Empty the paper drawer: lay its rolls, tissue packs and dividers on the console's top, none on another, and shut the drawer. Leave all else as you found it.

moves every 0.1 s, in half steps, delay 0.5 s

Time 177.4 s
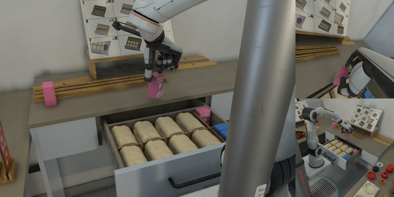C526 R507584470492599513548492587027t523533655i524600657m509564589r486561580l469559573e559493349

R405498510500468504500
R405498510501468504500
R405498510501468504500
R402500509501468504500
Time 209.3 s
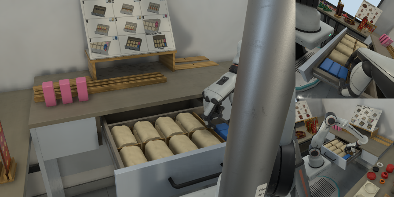C526 R569623445507599486406502465032t522529660i522604662m509562605r486557594l469555584e570503388

Rt500501500i500499500m500500496r500500496l500501497
Rm500500496r500501496l500501497
Rt500502499i500499499m500501497l500501498
Rr500502498
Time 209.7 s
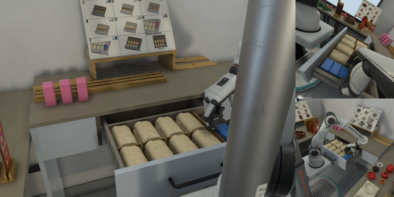C526 R569624445507599486406502466026t523533658i523600660m509561601r486557590l470556581e570503388

hold
Ri500499499
R499502498
Rt500502499
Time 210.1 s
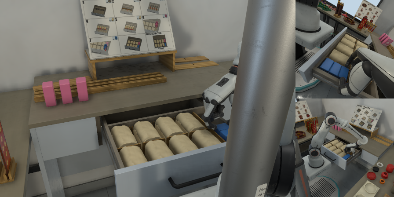C526 R569624444507599486406502466027t523532658i523600660m509562596r486558586l470557577e570503388

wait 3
R502502499
hold
Ri500498499l500499500
hold
hold
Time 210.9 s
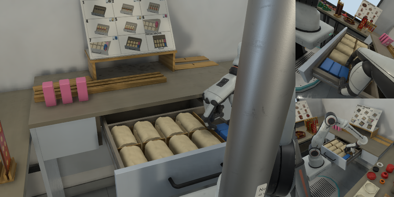C526 R569625444507599486406502466027t523533656i523600659m509563595r486559584l470558577e570503388

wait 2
R501498497
R501496497
R502496499501498502500
R502494499t500503499
R502494499i500497499m500500498r499501498l500501499
R501492497t500504499m500501497r499501497l500501498
R499488498i500496499m500501496l501501497
R499482498i501496499r500501497l501501497
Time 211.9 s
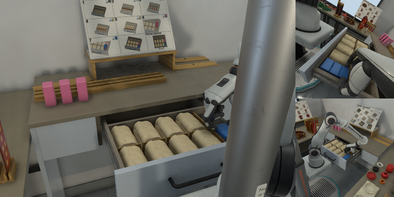C526 R569625444507599486406502466027t523533656i523600658m509563595r486559584l469557577e570503388

R500478500m500500498l500501498
R500476500
R499476498r500501499
R501478497
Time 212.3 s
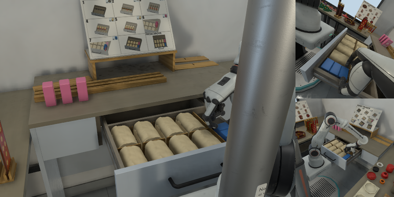C526 R569623444506599487406501465026t523534656i523599658m509563592r485560582l469558575e570503388

R501486497m500500499
hold
hold
R500496500
